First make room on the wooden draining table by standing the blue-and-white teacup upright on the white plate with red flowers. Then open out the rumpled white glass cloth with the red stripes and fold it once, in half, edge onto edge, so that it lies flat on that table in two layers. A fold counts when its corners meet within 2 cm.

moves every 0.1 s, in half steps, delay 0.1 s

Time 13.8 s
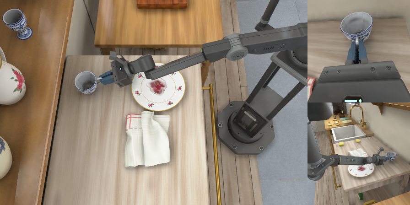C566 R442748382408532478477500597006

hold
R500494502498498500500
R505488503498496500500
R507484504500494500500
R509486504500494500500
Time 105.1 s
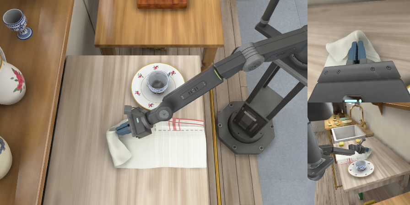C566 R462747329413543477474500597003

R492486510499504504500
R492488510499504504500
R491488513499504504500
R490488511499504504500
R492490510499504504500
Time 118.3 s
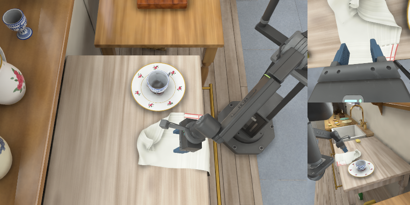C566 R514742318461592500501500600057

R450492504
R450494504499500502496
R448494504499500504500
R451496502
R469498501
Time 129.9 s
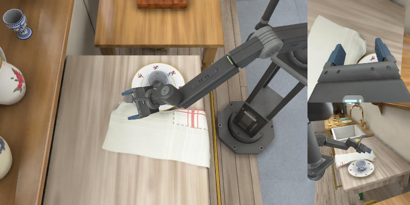C566 R472740350423563506477463590080

R530514470477508497500
R528514473479508497500
R529518475479508497500
R527518477481508498500
R526518479481508498500
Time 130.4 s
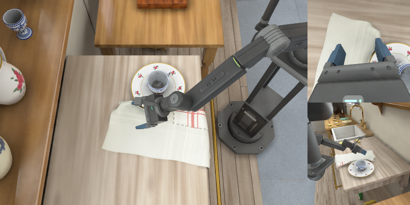C566 R480744343424565499483483597080

R526520481483506496500
R527522483485506496500
R525524484485506497500
R521522487487506497500
R513516495491504498500
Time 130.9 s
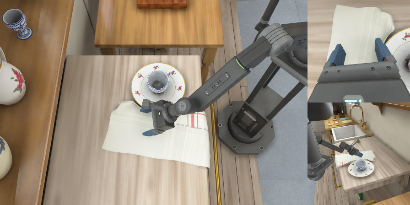C566 R486749338426567493489497599080

hold
hold
hold
R502504500500500500486
R502510500500498500476
R502516500
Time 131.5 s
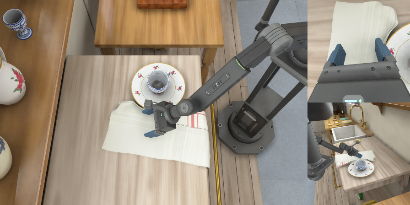C566 R488751337426567493490500600080

R502518500500498502500
R504518499499498502500
R502518500499496502500
R500516500
R500512500500498500500
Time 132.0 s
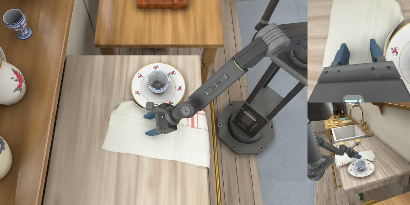C566 R488755337425566490488500599056

R500506500
R502506500
R502506489
R502506481500498500500
R500506475
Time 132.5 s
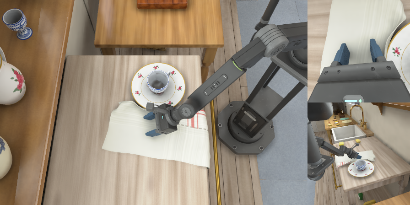C566 R488756337425565490487500599056

R498506476500498500500
R498506476500496500500
R497506478
R493506481
R491506481500498500500
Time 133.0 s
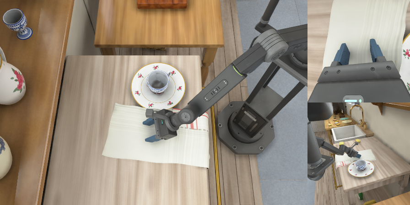C566 R488756331425565488485500599056

R489506482500496500500
R486506485
R485506487500496500500
R483506488
R479506489500498500500
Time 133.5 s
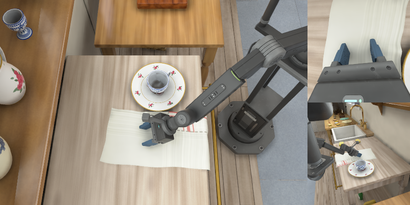C566 R484756327425564487482500598056

R477504491500498500500
R476504493500498500500
R476504493500496502500
R478504493
R478504495
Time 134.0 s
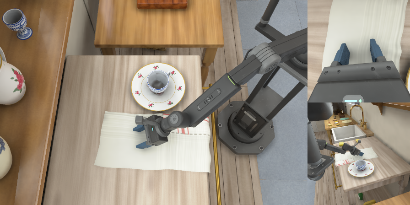C566 R479756325425564485480500598056

R481504496500498500500
R481504498
R479504499500498500500
R479504499
R479504499500498502500
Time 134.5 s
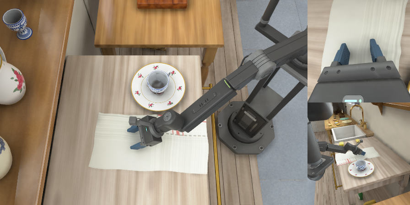C566 R473756324424563483479500598056

R481504498
hold
hold
hold
R500504500500500500490
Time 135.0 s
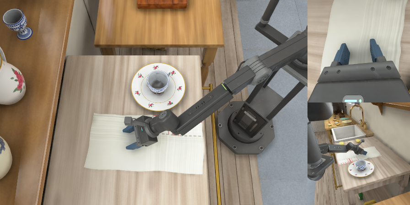C566 R470756324424563483478500597056

hold
hold
hold
hold
hold
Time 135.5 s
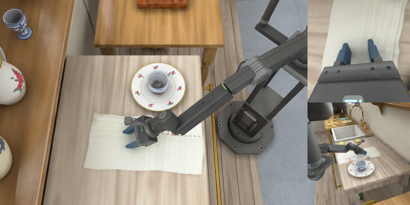C566 R470756324424562483478500597046

hold
hold
R502502500500500498490
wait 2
R500502500
hold
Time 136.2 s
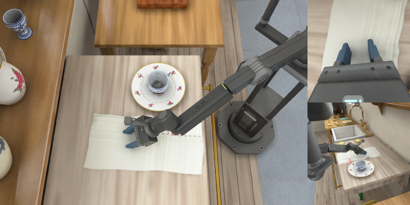C566 R470756324424563482478500597043

R500502500500500500497
hold
hold
hold
R500502500500500500490
hold
